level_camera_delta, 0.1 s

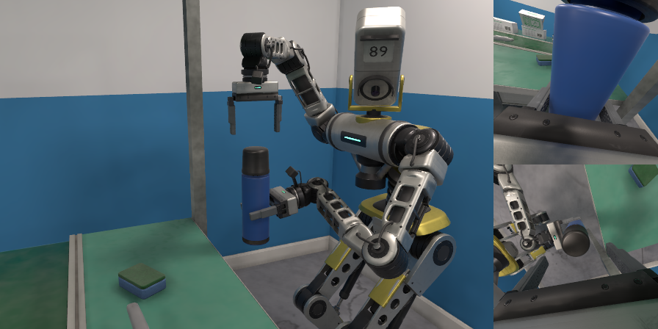R 21 155 1020, 0 100 0, -96 0 -27, 110. L 5 381 1015, -94 18 -29, -30 0 95, 73. Camera 476, 0 24 97, 100 1 0

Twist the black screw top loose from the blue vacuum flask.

R500508500499503500500 L500499500500500500490
